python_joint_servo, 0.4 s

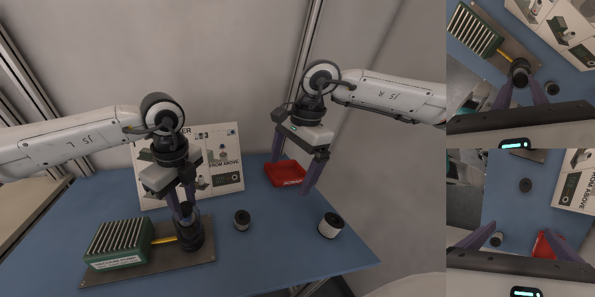R joints 124 71 -106 116 -74 99 142, 378 -333 215, 0 0 -100, 99 -12 0, 128. L joints 98 7 -86 90 -82 95 -61, 412 -34 172, 0 0 -100, 59 -81 0, 39. Torso joints 352. Base. Camera 152 -34 520, 77 -32 -56, -39 -92 0
right.servo_j([2.159, 1.231, -1.858, 2.017, -1.284, 1.732, 2.470])
right.gripper.move(0.128)
left.servo_j([1.705, 0.130, -1.495, 1.573, -1.438, 1.660, -1.058])
left.gripper.move(0.039)
torso.move(0.352)
base.move(0.000, 0.000, 0.000)

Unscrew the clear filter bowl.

left.servo_j([1.736, 0.127, -1.527, 1.562, -1.403, 1.638, -0.165])
left.gripper.move(0.029)
